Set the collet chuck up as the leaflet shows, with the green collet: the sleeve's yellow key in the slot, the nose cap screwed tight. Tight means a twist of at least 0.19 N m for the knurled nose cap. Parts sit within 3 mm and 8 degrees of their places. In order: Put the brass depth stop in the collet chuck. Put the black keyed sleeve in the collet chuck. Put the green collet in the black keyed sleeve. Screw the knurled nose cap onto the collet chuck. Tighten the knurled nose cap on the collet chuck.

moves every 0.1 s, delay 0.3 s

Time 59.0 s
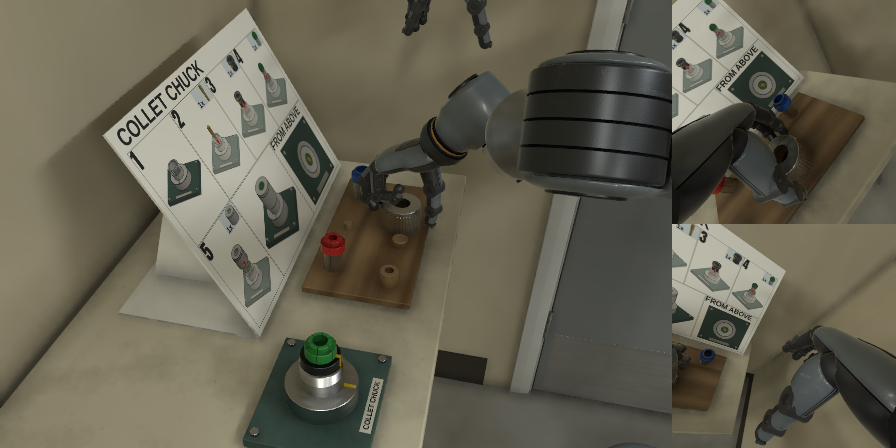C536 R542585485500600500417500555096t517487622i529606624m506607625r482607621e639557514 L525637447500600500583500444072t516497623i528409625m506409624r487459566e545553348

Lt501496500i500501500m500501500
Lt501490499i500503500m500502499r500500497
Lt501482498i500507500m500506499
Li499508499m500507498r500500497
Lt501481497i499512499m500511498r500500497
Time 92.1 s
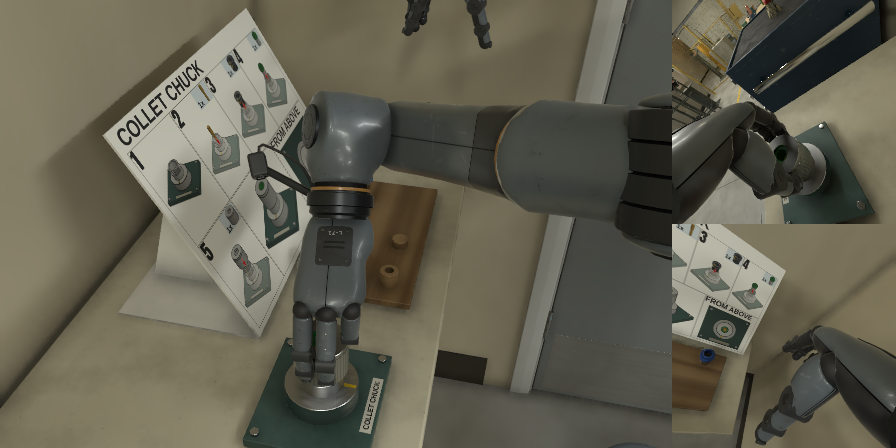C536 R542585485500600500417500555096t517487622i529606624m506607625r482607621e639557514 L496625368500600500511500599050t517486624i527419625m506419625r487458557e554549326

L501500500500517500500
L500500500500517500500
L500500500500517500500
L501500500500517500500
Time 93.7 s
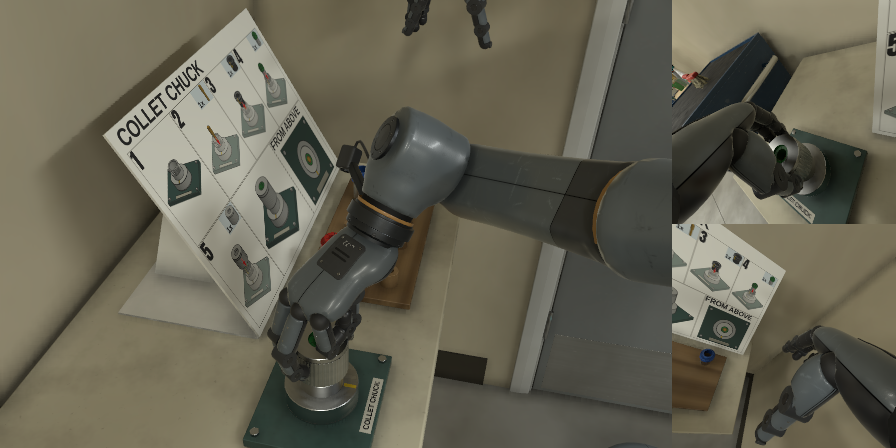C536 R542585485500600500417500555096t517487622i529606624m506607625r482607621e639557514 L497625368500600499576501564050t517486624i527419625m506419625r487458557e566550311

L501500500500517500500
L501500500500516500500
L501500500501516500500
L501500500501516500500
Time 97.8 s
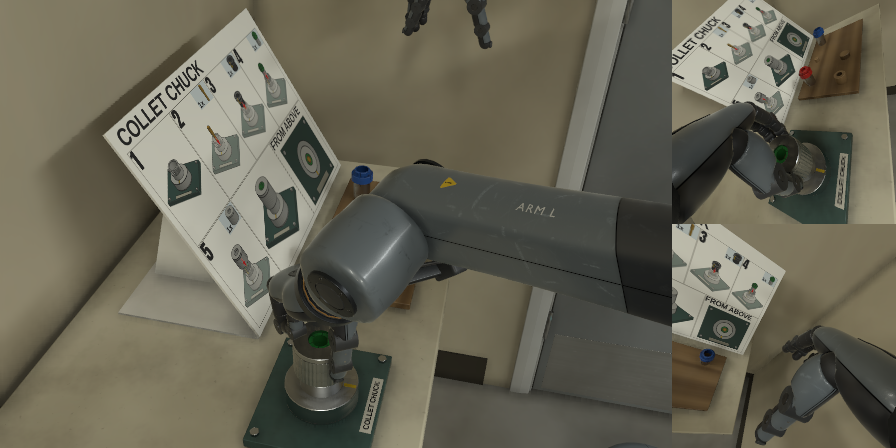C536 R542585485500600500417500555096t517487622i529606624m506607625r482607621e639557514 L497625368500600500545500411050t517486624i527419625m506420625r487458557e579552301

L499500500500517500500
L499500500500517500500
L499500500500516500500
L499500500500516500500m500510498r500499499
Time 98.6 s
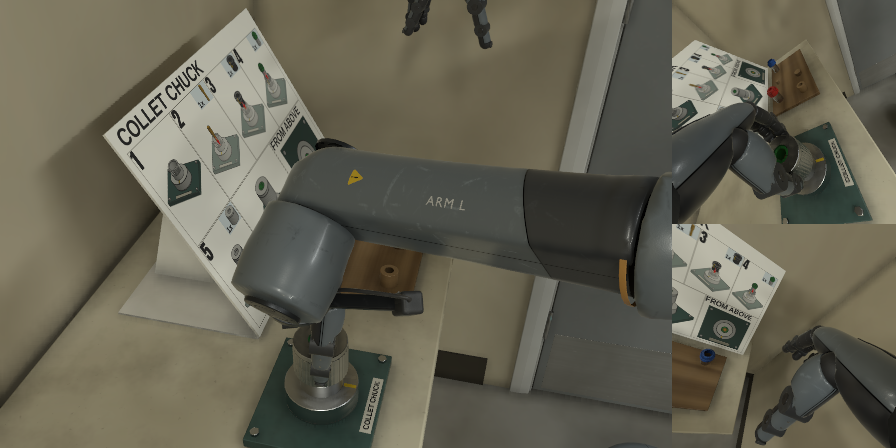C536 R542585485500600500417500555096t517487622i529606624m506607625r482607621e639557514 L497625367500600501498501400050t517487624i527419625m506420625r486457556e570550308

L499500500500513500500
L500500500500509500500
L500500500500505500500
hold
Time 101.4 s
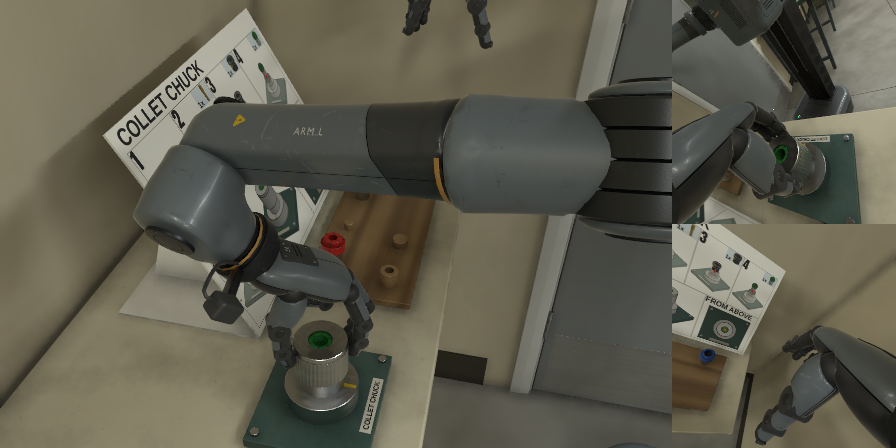C536 R542585485500600500417500555096t517487622i529606624m506607625r482607621e639557514 L497626367501600501407501464050t516486624i527419625m506419625r486457556e549551334

L499501501500516500500
L499501501500517500500
L499501501500517500500e498499508
L500501501500517500500
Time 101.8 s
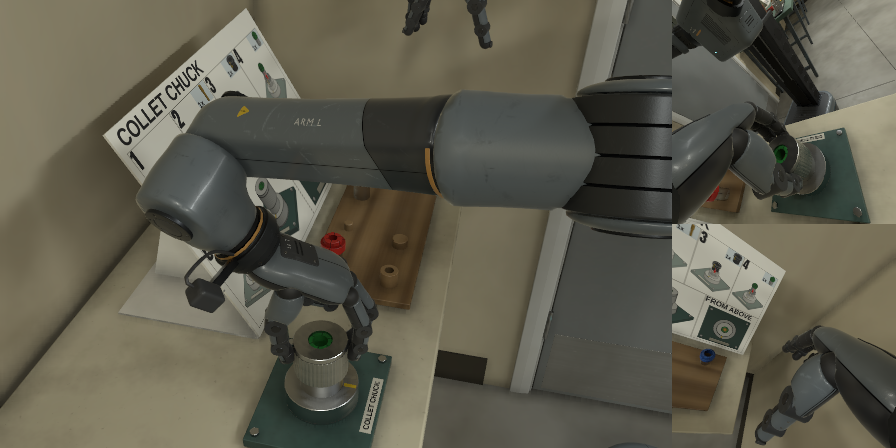C536 R542585485500600500417500555096t517487622i529606624m506607625r482607621e639557514 L496626367500600501401501483050t517486624i527419625m506419625r486457556e548552336

L500501501499517501500
L499501501500517501500
L499501501500517500500
L499501501500517500500e499497505
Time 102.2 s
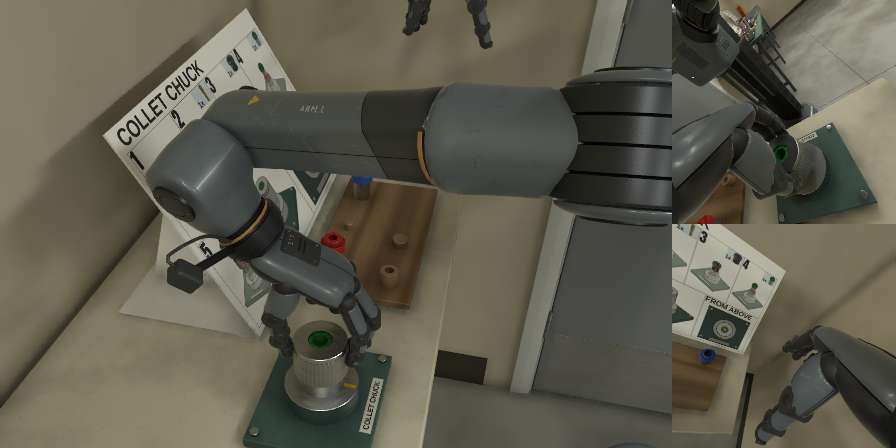C536 R542585485500600500417500555096t517487622i529606624m506607625r482607621e639557514 L496626367501600501400501509050t517486624i527419625m506419625r486457556e547552340

L499500501500517500500
L499500501500516501500
L499500501500513501500
L499500501500510500500
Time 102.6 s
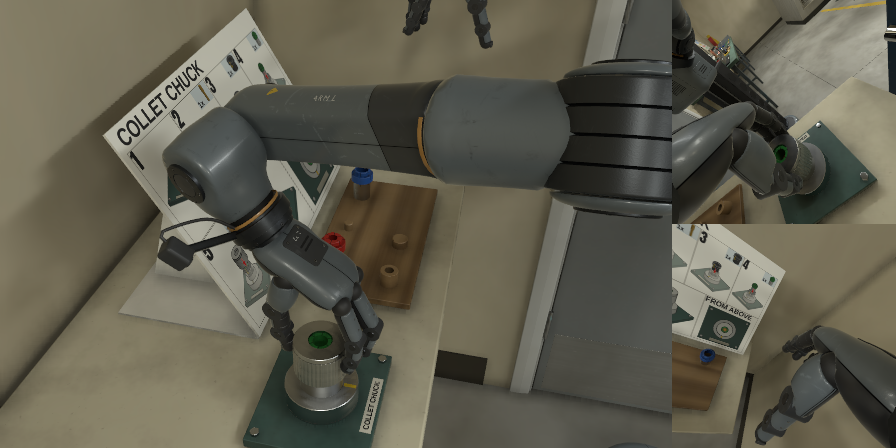C536 R542585485500600500417500555096t517487622i529606624m506607625r482607621e639557514 L496626367501600500406501535050t517486624i527419625m506419625r486457556e547551341

hold
L499500501500502501500
hold
hold
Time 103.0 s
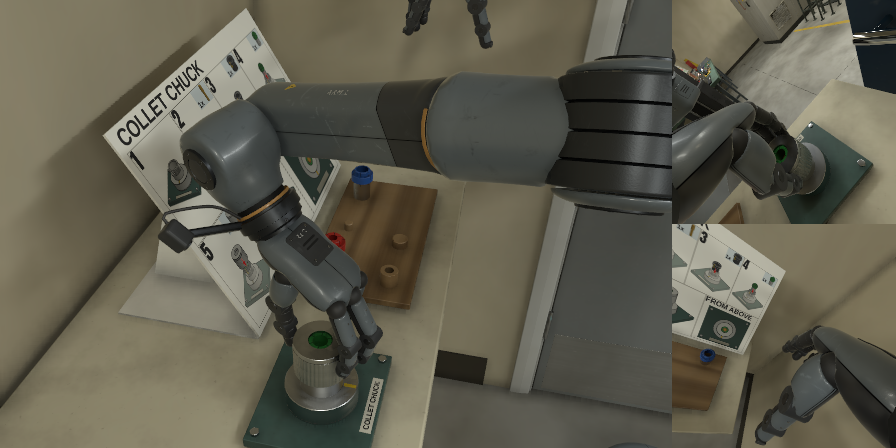C536 R542585485500600500417500555096t517487622i529606624m506607625r482607621e639557514 L496626367501600500414501551050t516486624i527419625m506419625r486457556e547550341

Lt501486498i500508499m500509499
Lt500495500i500503500m500503500
Lt500501500i500499500m500499500
Lt500501500i500499500
Lt500502500i500499500m500499500
Lt500503500i500498500m500498500
L500501500t500507500i500495500m500495500r500501502
Lt500510500i501490500m500491499r500501505
Lt500507500i501493500m500494499r500501505
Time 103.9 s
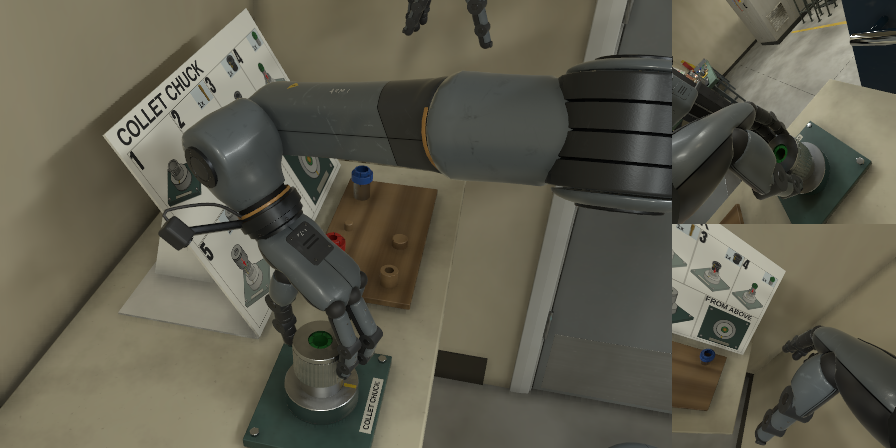C536 R542585485500600500417500555096t517487622i529606624m506607625r482607621e639557514 L496626368500600500414500551055t516487624i527416625m506416625r486457556e547550341

Li500498500r500501505
Lr500501505
L501499500m500501500r500501505
hold
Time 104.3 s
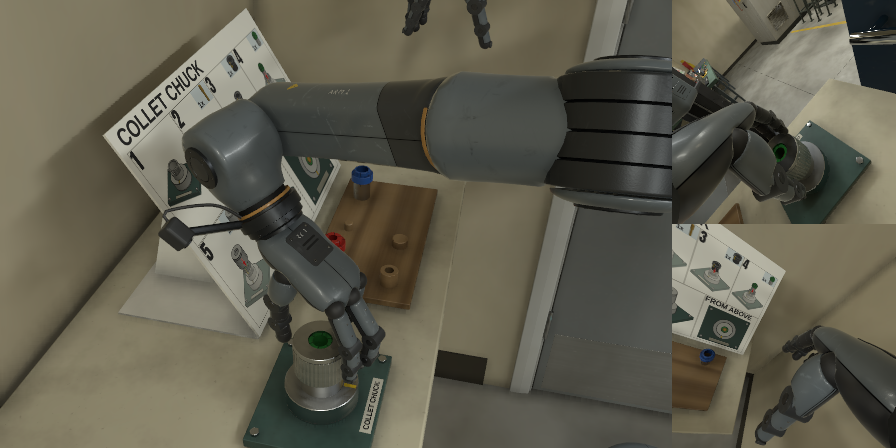C536 R542585485500600500417500555096t517487622i529606624m506607625r482607621e639557514 L496626368500600500414500551072t516496624i528407625m506408625r487458560e547550341

L501499500
L501499500500499500500
L501500500500495500500
L501500499500491500500
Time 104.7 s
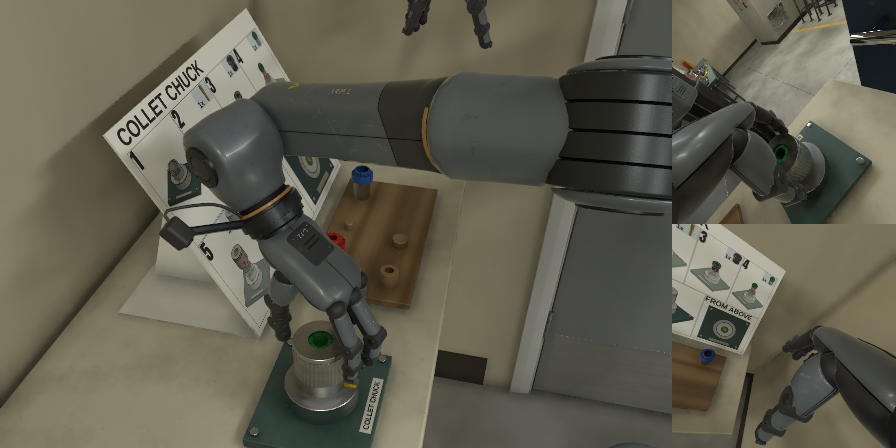C536 R542585485500600500417500555096t517487622i529606624m506607625r482607621e639557514 L496626368500600500414500551072t516497624i528408625m506409624r487459566e547550341

L501500499500486500500
L500500499500481500500
L500500499500476499500e500500501
L500500500500472500500
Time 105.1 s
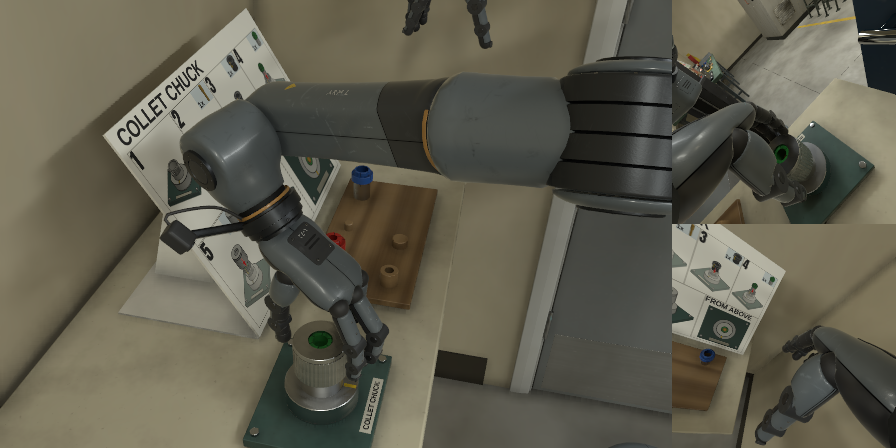C536 R542585485500600500417500555096t517487622i529606624m506607625r482607621e639557514 L497626368500600500411500545072t516497624i528408625m506409624r487459566e547550340

L500500501500470500500
L501500499501471500500
L500499499501471500500
L500499499500471500500e505497488
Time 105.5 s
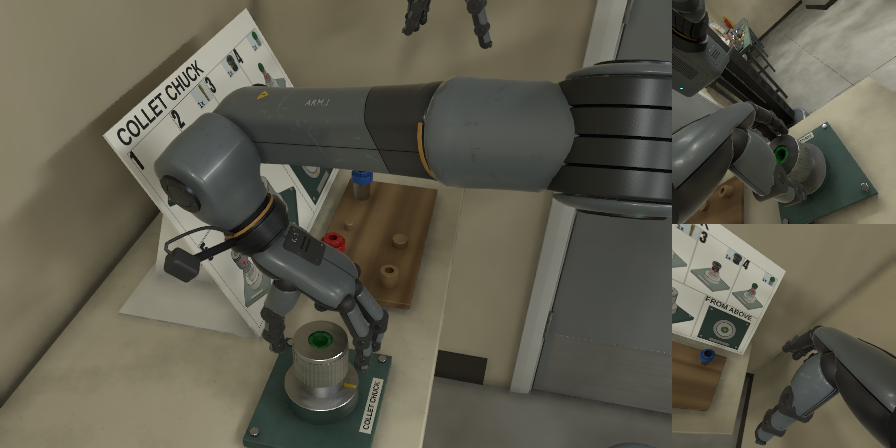C536 R542585485500600500417500555096t517487622i529606624m506607625r482607621e639557514 L497626368500600500401500511072t516497624i528408625m506409624r487459566e547551340

L500500500500471500500
L500500500501471500500
L501500500501470500500
L501499500500470500500
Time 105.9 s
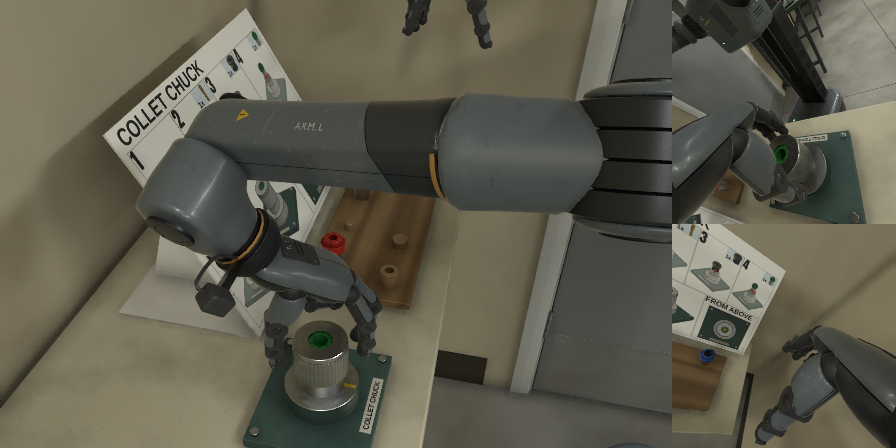C536 R542585485500600500417500555096t517487622i529606624m506607625r482607621e639557514 L497626367500600500406500467072t516497624i528408625m506409624r487459566e549551334

L500499499500471500500e515494480
L500500499501471500500
L501500500501471500500
L501500500500471500500
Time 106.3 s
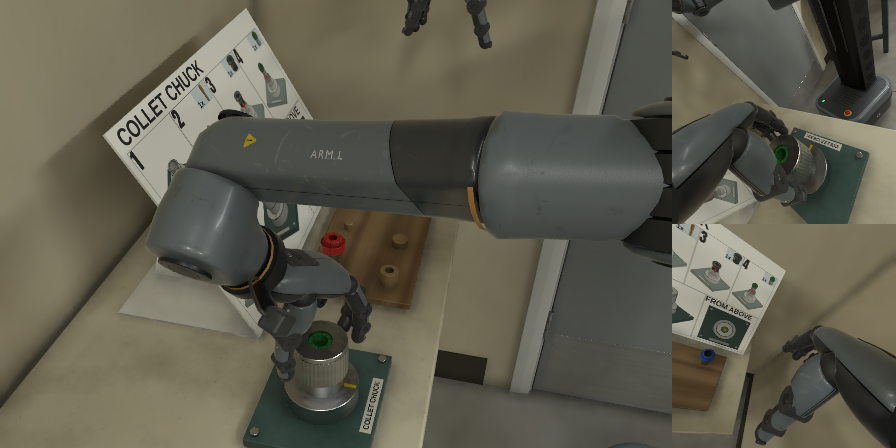C536 R542585485500600500417500555096t517487622i529606624m506607625r482607621e639557514 L497626368500600500430500428072t516497624i528408625m506409624r487459566e554550325

L500500499500471501500
L500499499500471501500
L500499499500471500500
L500499501501471500500
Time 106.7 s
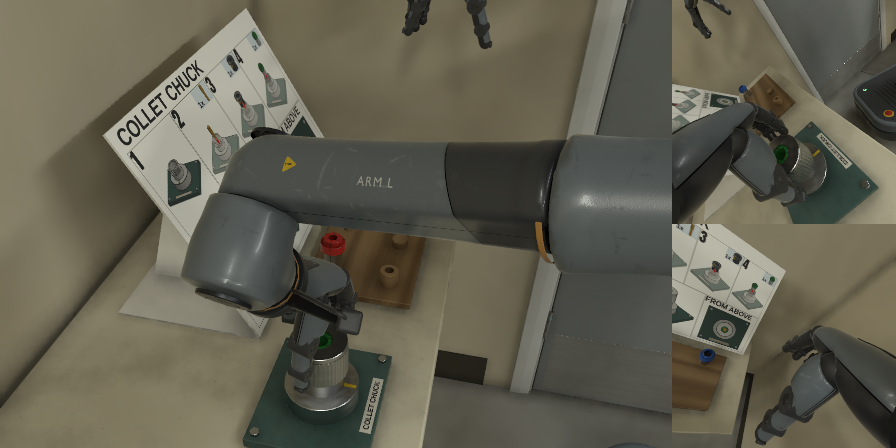C536 R542585485500600500417500555096t517487622i529606624m506607625r482607621e639557514 L497626368501600500468500405072t516497624i528408625m506409624r487459566e562549316

L500500501500471500500
L501501500500470500500
L501500500500470501500
L501499500500471501500
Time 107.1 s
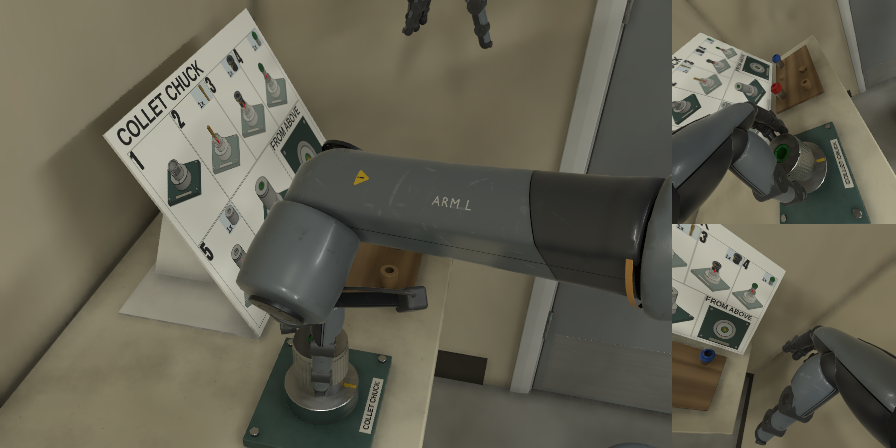C536 R542585485500600500417500555096t517487622i529606624m506607625r482607621e639557514 L496626367500600500513500401072t516497624i528408625m506409624r487459566e571550306

L501500500500471500500
L500500500500470500500e511505493
L500500500500470500500
L500500501501471501500
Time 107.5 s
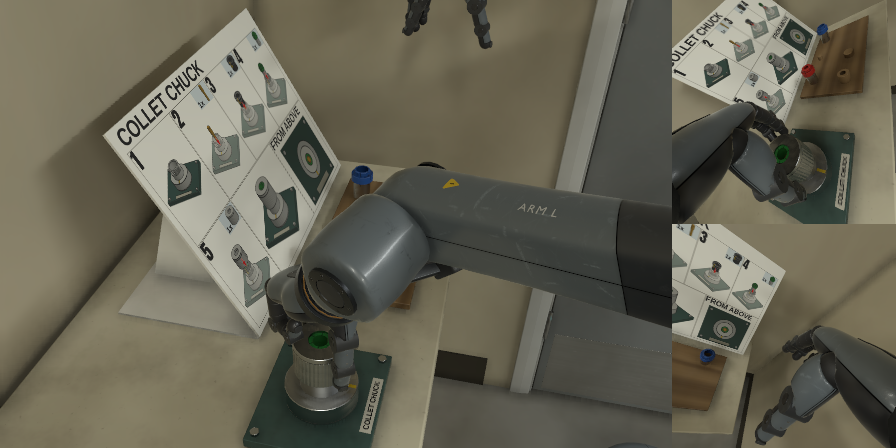C536 R542585485500600500417500555096t517487622i529606624m506607625r482607621e639557514 L497626367500600500555500416072t516497624i528408625m506409624r487459566e580552300

L501501500500471501500
L500500500500470500500
L499500500500470500500
L500500500500470500500
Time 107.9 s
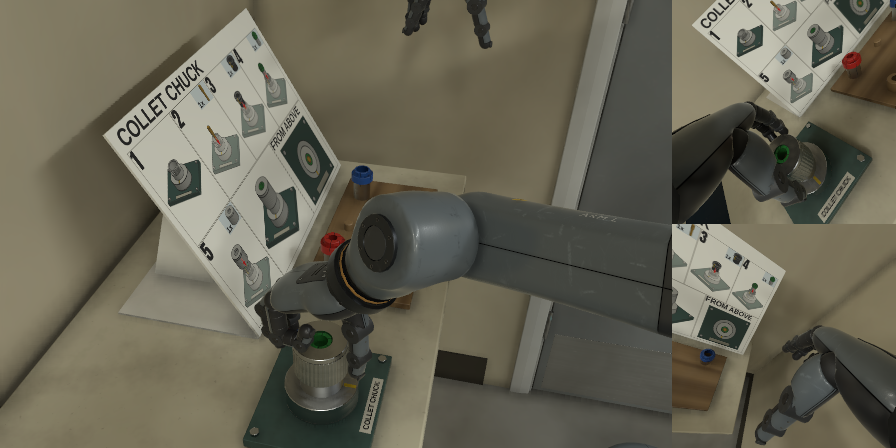C536 R542585485500600500417500555096t517487622i529606624m506607625r482607621e639557514 L497626368500600500586500448072t516497624i528408625m506409624r487459566e583553298

L500499500500470500500
L500499500500471500500
L500500501500471500500
L500501501500470500500
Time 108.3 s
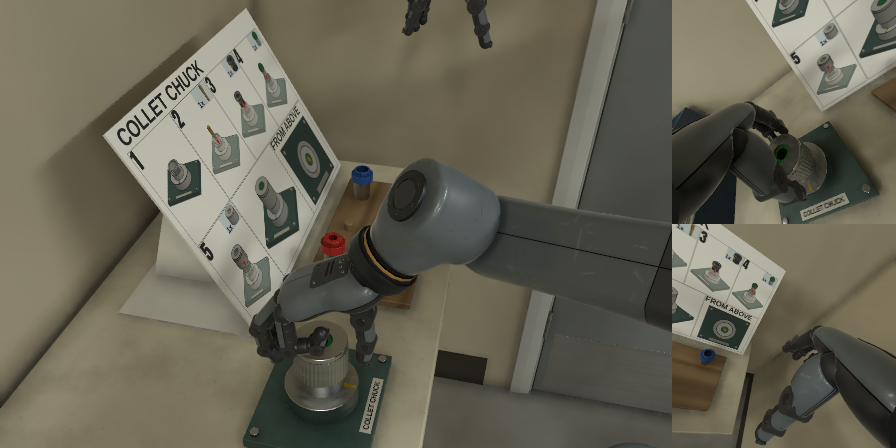C536 R542585485500600500417500555096t517487622i529606624m506607625r482607621e639557514 L497626367500600500600500491072t516497624i528408625m506409624r487459566e581552300

L500500501499470500500
L500500501499471500500
L500499500500471500500
L501500500500471499500e481494520
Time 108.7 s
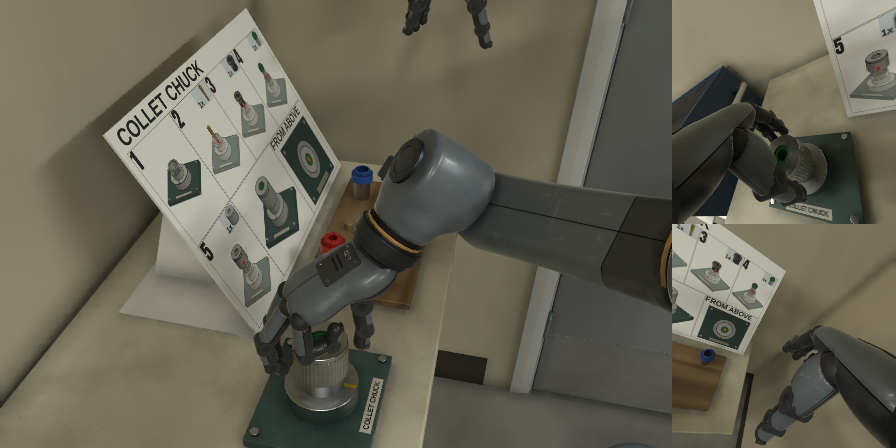C536 R542585485500600500417500555096t517487622i529606624m506607625r482607621e639557514 L497626367499600500593500536072t516497624i528408625m506409624r487459566e573551305

L500500500500470499500
L500499500499470500500
L500500501499471500500
L500500501500471499500
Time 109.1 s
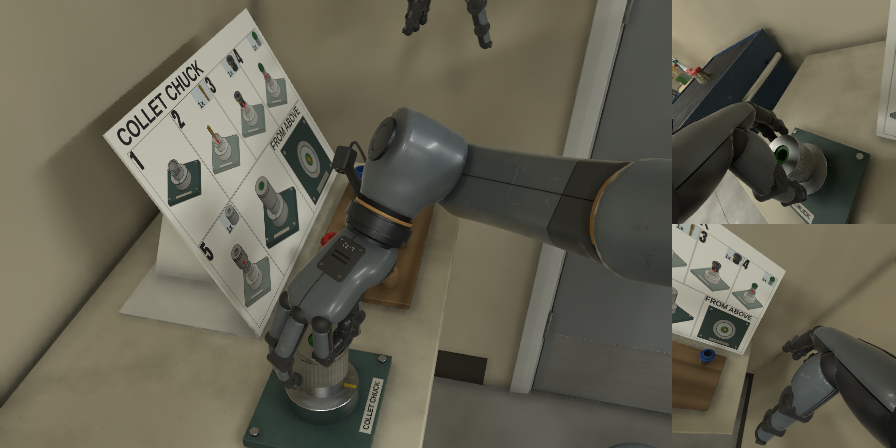C536 R542585485500600500417500555096t517487622i529606624m506607625r482607621e639557514 L497626367500600500569500572072t516497624i528408625m506409624r487459566e564550313

L500500500500471499500
L500500499500471500500e489497519
L500500500500475500500
L500499501500479500500
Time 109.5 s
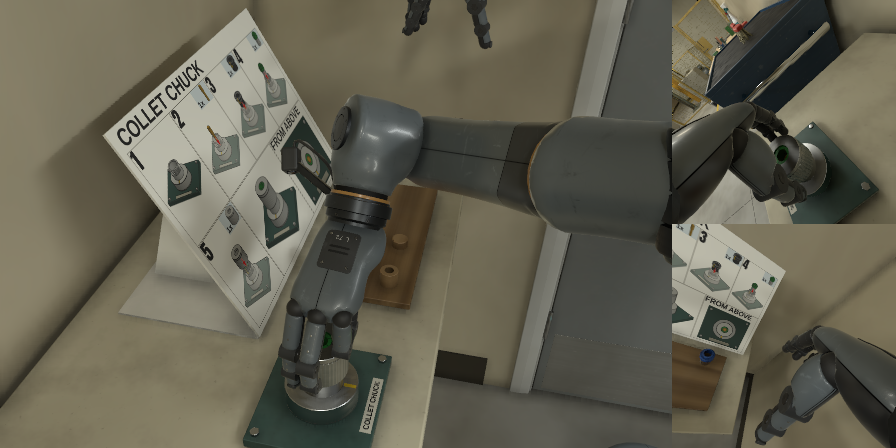C536 R542585485500600500417500555096t517487622i529606624m506607625r482607621e639557514 L497625367500600500530500595072t516497624i528408625m506409624r487459566e557549323

L500500500500484500500
L499499501500489500500
L499499501500494500500
hold
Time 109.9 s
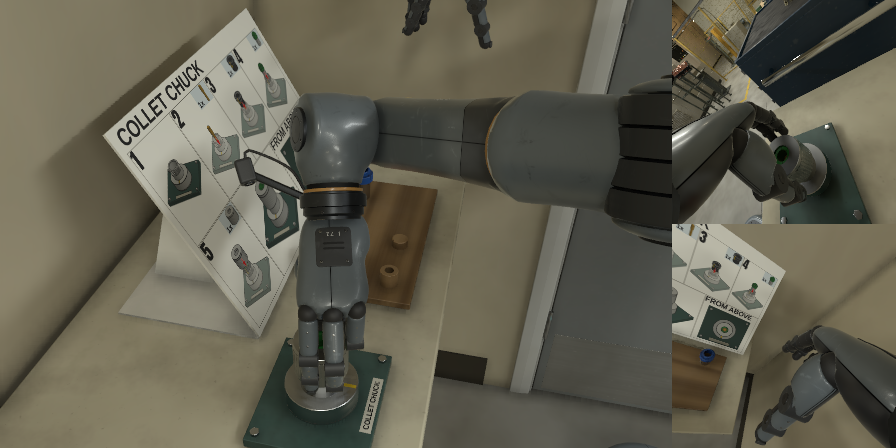C536 R542585485500600500417500555096t517487622i529606624m506607625r482607621e639557514 L497626367500600500491500600072t516497624i528408625m506409624r487459566e552548330

hold
Lt501498500i500501500m500503500
Lt501493500i499507500m500508500
Lt500489500i499510500m500512500
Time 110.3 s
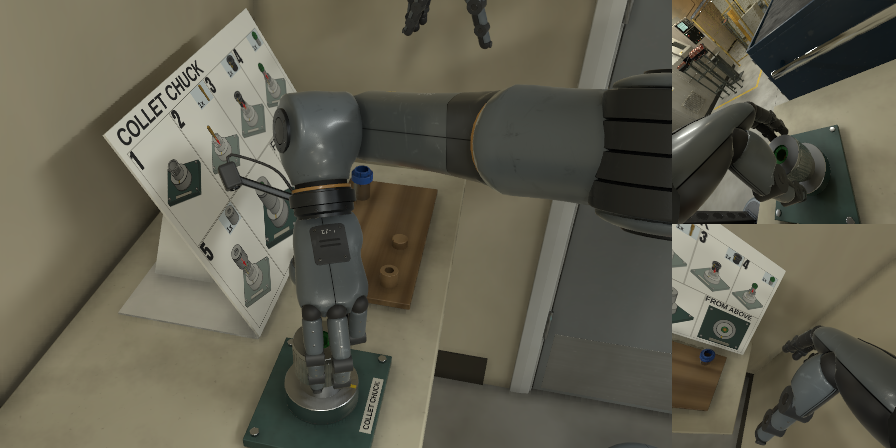C536 R542585485500600500417500555096t517487622i529606624m506607625r482607621e639557514 L496625368500600500480500598072t516497624i528408625m506409624r487459566e551549332

Lt500489500i499510500m500512500
L500500500t500491500i499509500m500505500
Lt500502500i500499500m500501500
Lt501494499i500501499m500504499r500500499
Lt501486498i500505499m500508498r500500497
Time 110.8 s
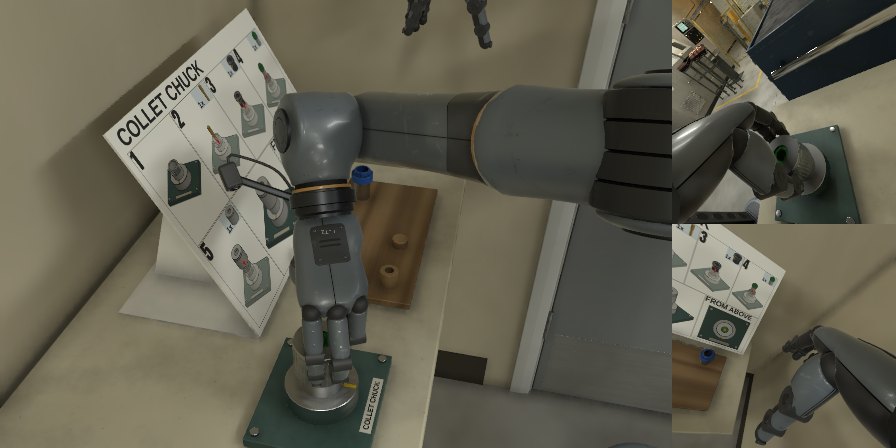C536 R542585485500600500417500555096t517487622i529606624m506607625r482607621e639557514 L496625368500600500480500598053t517488624i527418625m506419625r487459566e551549332

Lt501480497i499509499m500510497
Lt501482498m500510498r500500497
Lt502480497i499511499m500513498r500500497
hold
Lr500500497
hold
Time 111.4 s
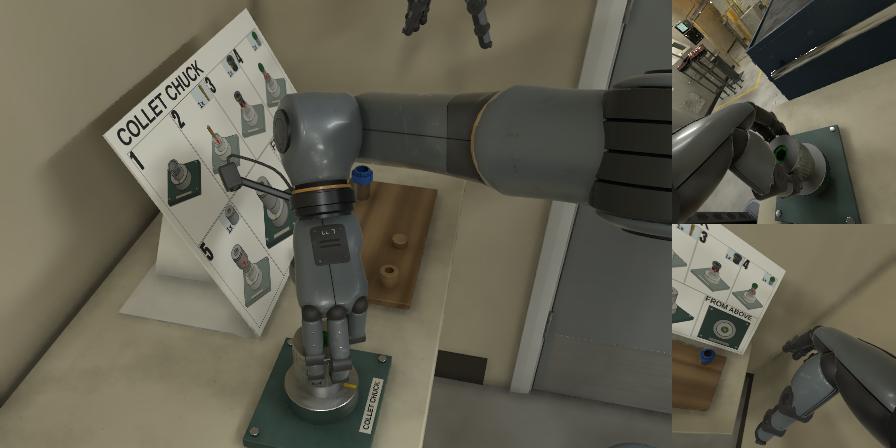C536 R542585485500600500417500555096t517487622i529606624m506607625r482607621e639557514 L496625368500600500480500598051t516487623i527419625m506420624r487459563e551549332

L500500500500503500500m500512497r500499497
L500499500500508500500
L501499500500512500500
L501500501500515500500r500499498
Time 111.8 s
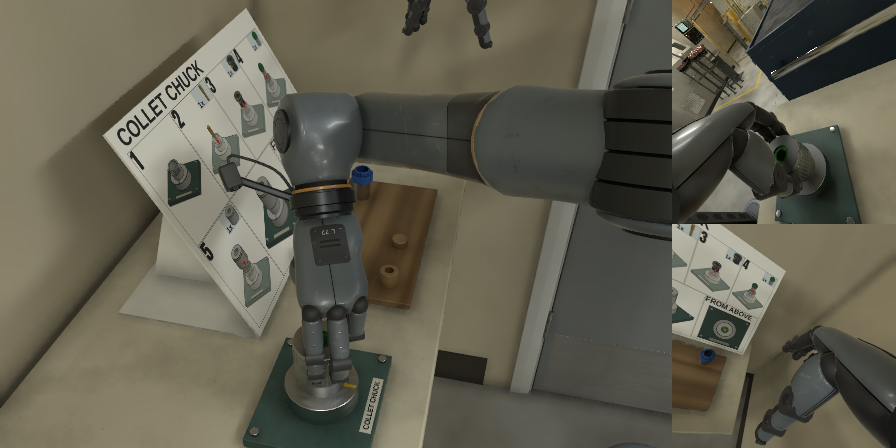C536 R542585485500600500417500555096t517487622i529606624m506607625r482607621e639557514 L496625368500600500480500598050t516487623i527420625m506420625r487459560e551549332

L501500501500517500500
L501500501500518500500
L501500501500517500500
L501500501500517500500
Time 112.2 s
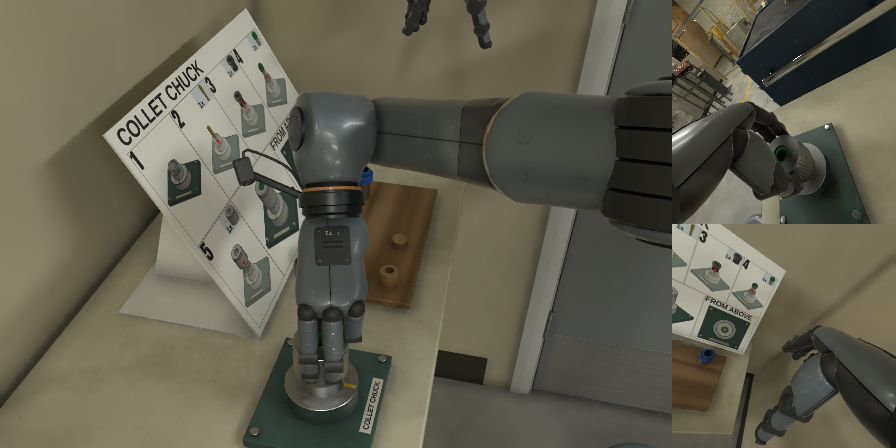C536 R542585485500600500417500555096t517487622i529606624m506607625r482607621e639557514 L497625368500600500497500600050t517487624i527419625m506420625r487458557e553549329

L501500501500517500500
L501500501500517500500
L501500500500517500500
L501500500500517500500
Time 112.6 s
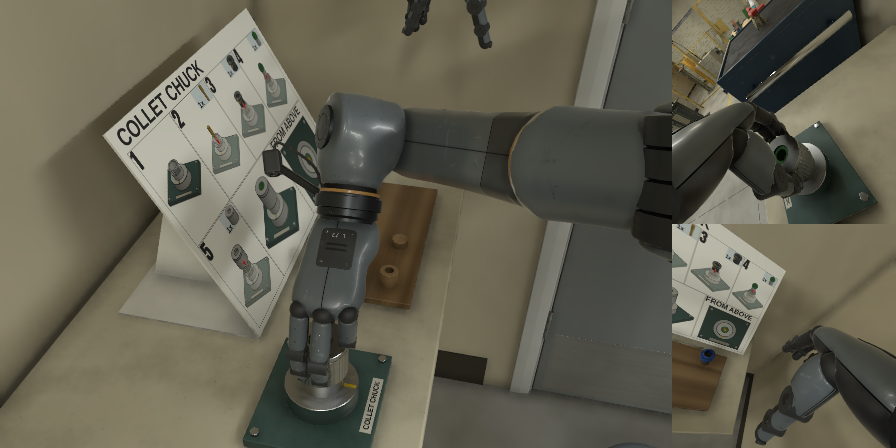C536 R542585485500600500417500555096t517487622i529606624m506607625r482607621e639557514 L497625368500600500524500597050t517487624i527419625m506420625r486458556e555549324

L501500500500517500500
L501500501500517500500t500480497
L501500501500517500500
L501500500500516500500
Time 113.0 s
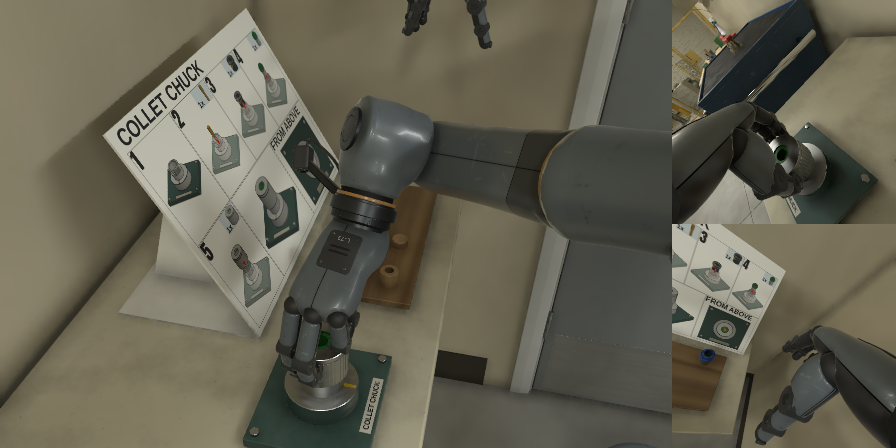C536 R542585485500600500417500555096t517487622i529606624m506607625r482607621e639557514 L497626368500600499548501588050t518487624i527419625m506420625r486458556e559549319

L501500500500513500500
L501500500501510500500
hold
L501500500500501500500
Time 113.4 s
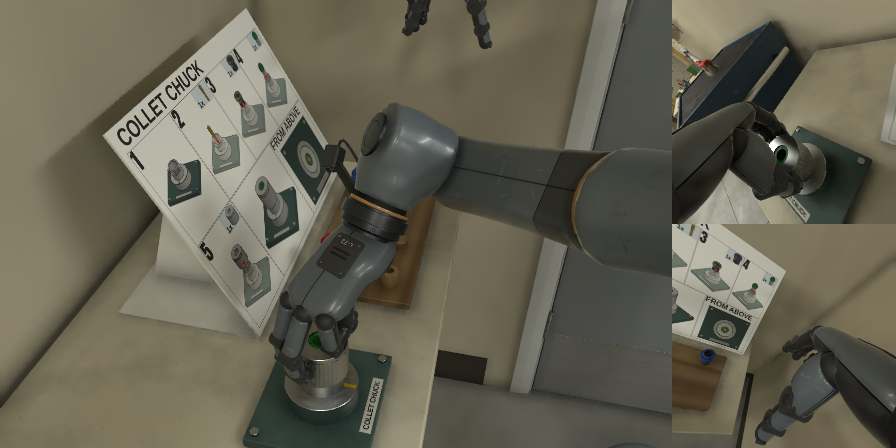C536 R542585485500600500417500555096t517487622i529606624m506607625r482607621e639557514 L497625368500600499569501573050t517487623i527419625m506420625r486458556e563550314

hold
hold
L501500501500504500500
L501500501500508500500
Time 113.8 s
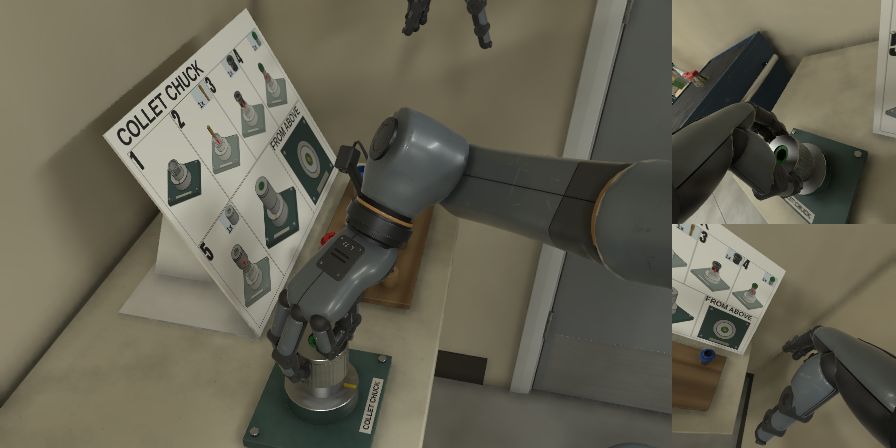C536 R542585485500600500417500555096t517487622i529606624m506607625r482607621e639557514 L497626368500600500575500566050t517487623i527419625m506420625r486458556e565550312

L501500501500513500500
L501500501500516500500
L501500500501517500500
L501501500501518500500
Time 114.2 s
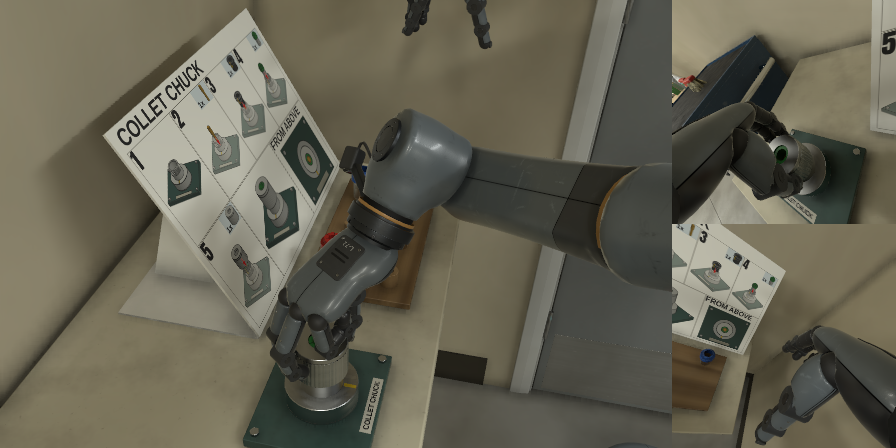C536 R542585485500600500417500555096t517487622i529606624m506607625r482607621e639557514 L497626368500600499579501561050t517487623i527419625m506420625r486458556e566550311

L502500500500518500500
L502500500500518500500
L501500500500518500500
L501500500500518500500
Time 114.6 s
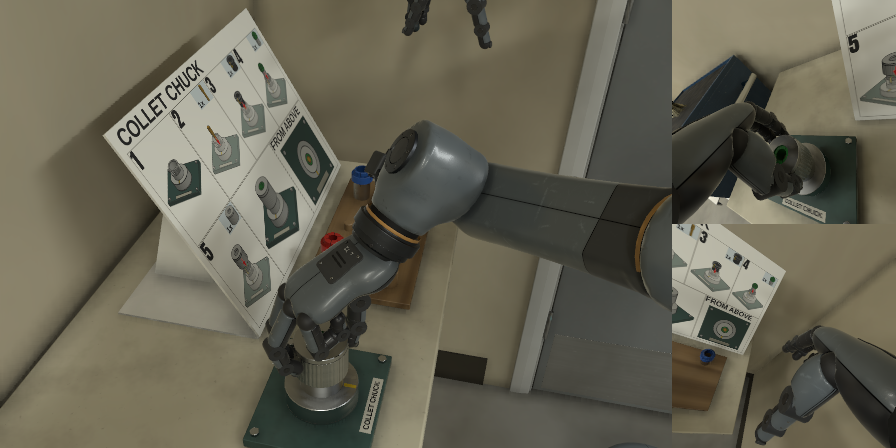C536 R542585485500600500417500555096t517487622i529606624m506607625r482607621e639557514 L497626368500600500592500539050t516487623i527419625m506420625r486458556e571551306

L501500500501518500500
L501500500501518500500
L501500500500518500500e511505492
L501500500500517500500
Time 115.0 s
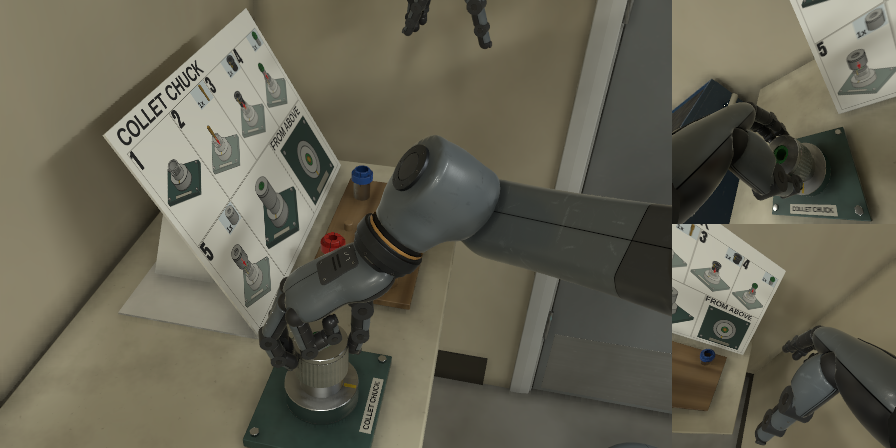C536 R542585485500600500417500555096t517487622i529606624m506607625r482607621e639557514 L497626368499600499599501513050t516486623i527419625m506420625r486458556e577551302

L501500500501514500500
L501500500500510500500
L500500500500505500500
hold
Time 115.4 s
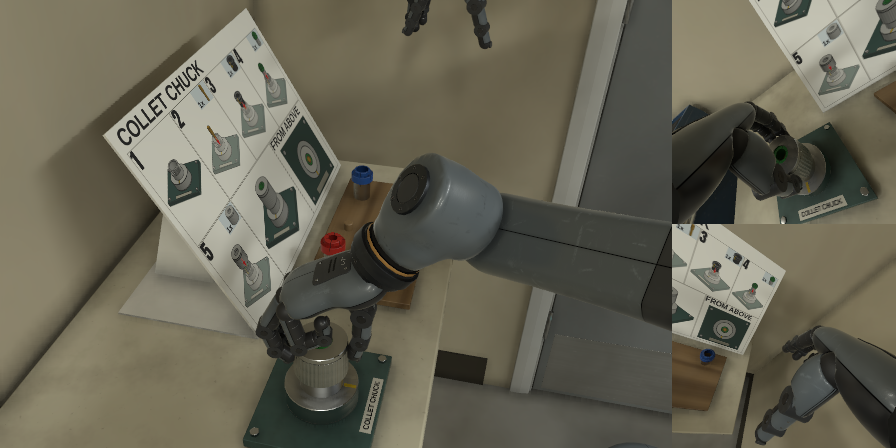C536 R542585485500600500417500555096t517487622i529606624m506607625r482607621e639557514 L497626368499600500599501485050t516487623i527419625m506420625r486458556e581553299

hold
L500500500500504500500
L500500500500508500500
L500500500500512500500
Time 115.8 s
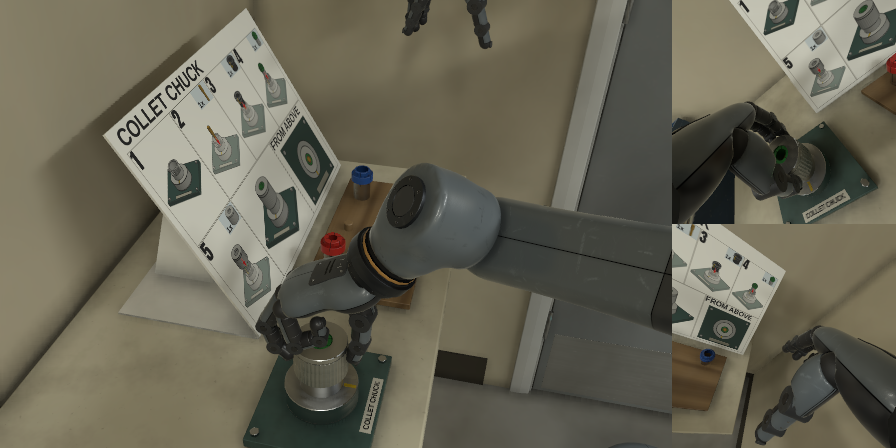C536 R542585485500600500417500555096t517487622i529606624m506607625r482607621e639557514 L497626368499600500597501476050t516487623i527419625m506420625r486458556e582553299

L500501500500516500500
L500501499500518500500
L500500499500518500500
L500500499500518500500
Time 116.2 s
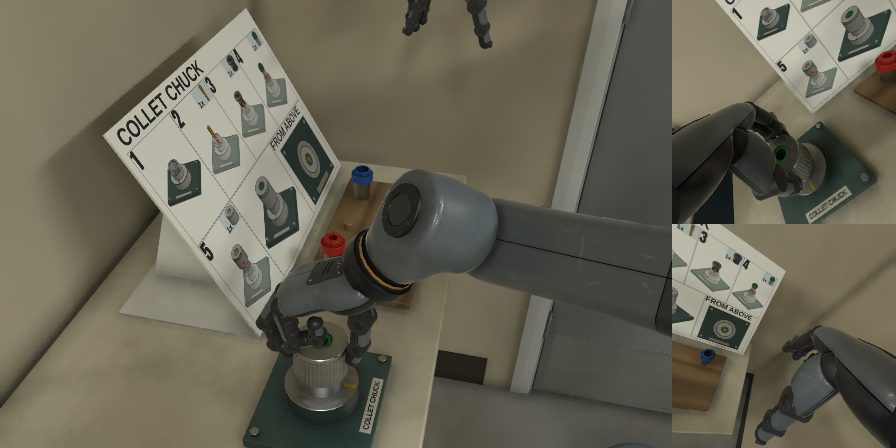C536 R542585485500600500417500555096t517487622i529606624m506607625r482607621e639557514 L497626368499600500594501466050t516487623i527420625m506420625r486458556e583553298

L500500499500518500500
L500500499500518500500
L500500499500518500500
L500500499499518500500
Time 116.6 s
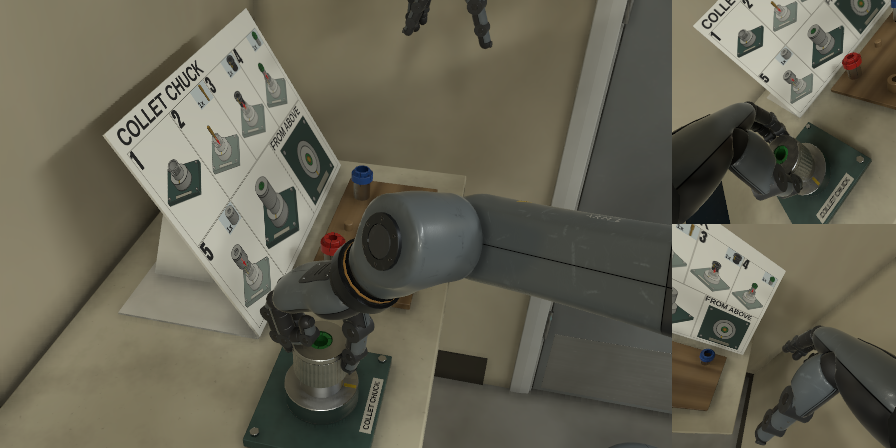C536 R542585485500600500417500555096t517487622i529606624m506607625r482607621e639557514 L497626368499600500581501441050t516487623i527420625m506420625r486458556e584553298

L500500498499518500500
L500500499500518500500
L500500499500517500500
L500500499500514500500
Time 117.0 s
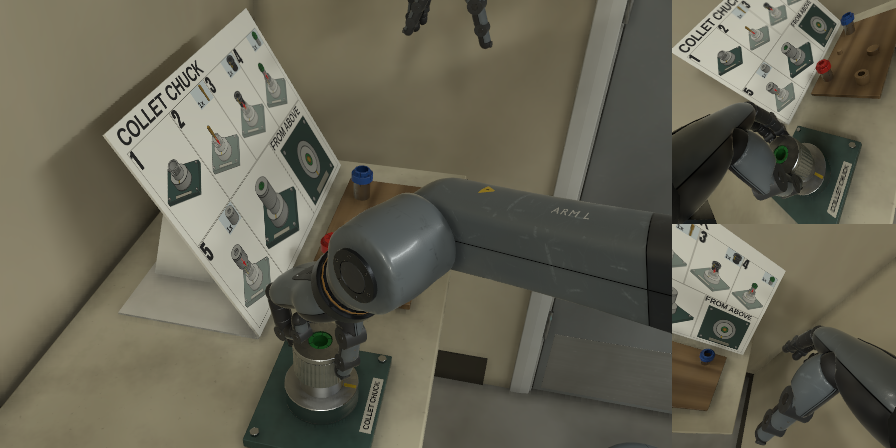C536 R542585485500600500417500555096t517487622i529606624m506607625r482607621e639557514 L497626368500600500562500422050t516487623i527419625m506420625r486458556e581552299

L500500499500511500500
hold
hold
hold
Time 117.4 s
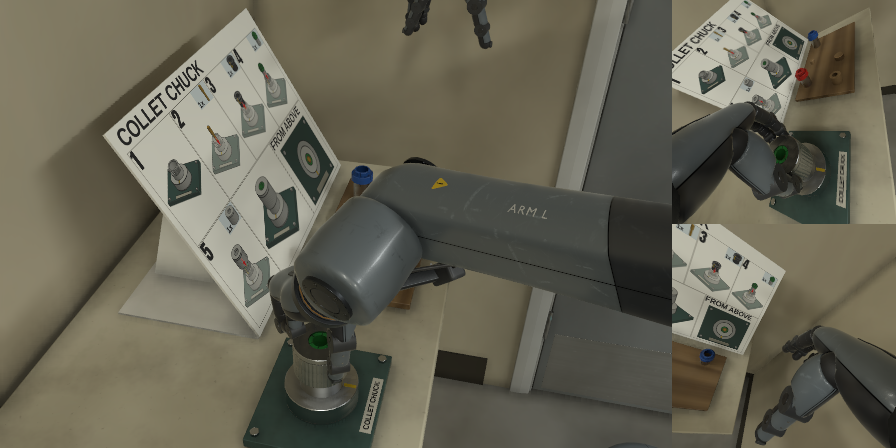C536 R542585485500600500417500555096t517487622i529606624m506607625r482607621e639557514 L497626368499600501541501409050t517487623i527419625m506420625r486458556e578552301

L500501499500504500500
L500501498500508500500
L499500498500511500500
L499500499500514500500
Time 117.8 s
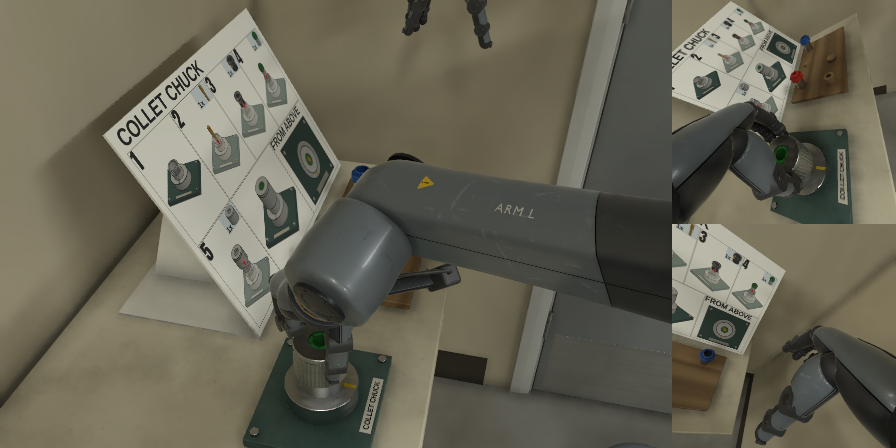C536 R542585485500600500417500555096t517487622i529606624m506607625r482607621e639557514 L497626368499600501537501407050t517487623i527419625m506420625r486458556e577551302

L500500499500516500500
L500500499500517500500
L500500499500517500500
L500500499500517500500
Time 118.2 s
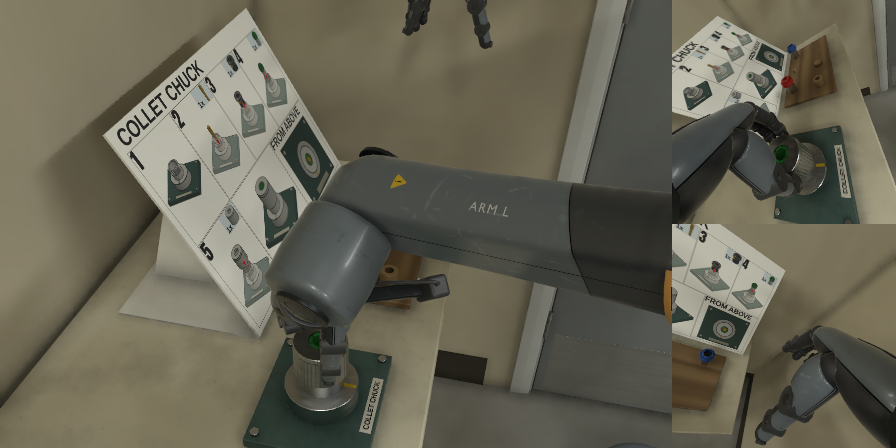C536 R542585485500600500417500555096t517487622i529606624m506607625r482607621e639557514 L497626368500600501521501402050t517487623i527419625m506420625r486458556e574551304

L500500499500516500500
L500501499500516500500
L500501499499516500500e486496515
L500500499499516500500
